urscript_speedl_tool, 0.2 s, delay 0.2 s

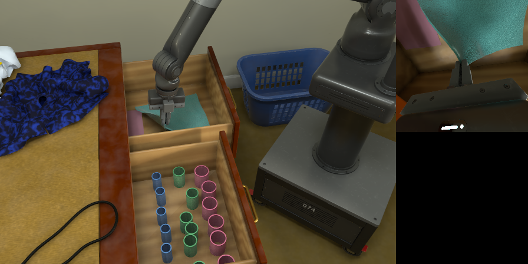R -108 872 873, -10 99 -2, 97 10 23, 3. Camera 977, 0 73 69, 100 0 0

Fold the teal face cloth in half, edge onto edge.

speedl(in_tool([-0.001, 0.149, 0.019, -0.32, 0.00, 0.01]), a=5)
rq_move(255)
